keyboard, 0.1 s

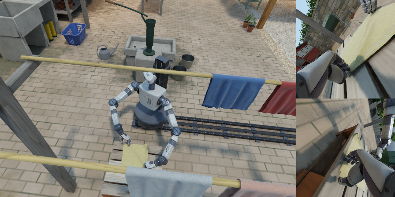R -172 1795 1025, -13 90 -42, 99 9 -11, 60, tips 15 9 124, 21 83 125, 4 85 125, -13 85 122, -28 87 109. L 57 1788 739, -32 91 -24, 95 31 -11, 0, tips 15 -36 122, 21 -46 124, 4 -44 124, -12 -47 121, -28 -49 109. Base. Camera 2065, 3 72 70, 100 -4 0

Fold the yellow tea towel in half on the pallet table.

R> f1 index 0 1 0
